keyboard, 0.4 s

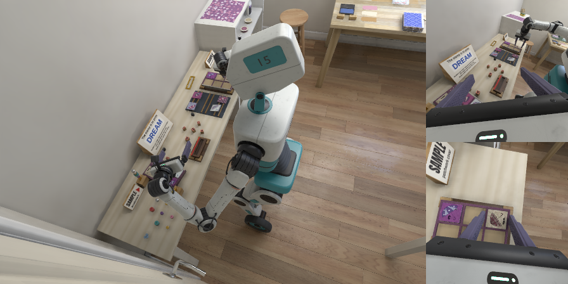R -33 1131 1195, 15 90 40, 94 0 -35, 65. L -286 926 549, 5 47 88, 94 -31 11, 128. Base. Camera 1181, -11 85 52, 99 12 0

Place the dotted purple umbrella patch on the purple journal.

R> a24 r23 s77 k1
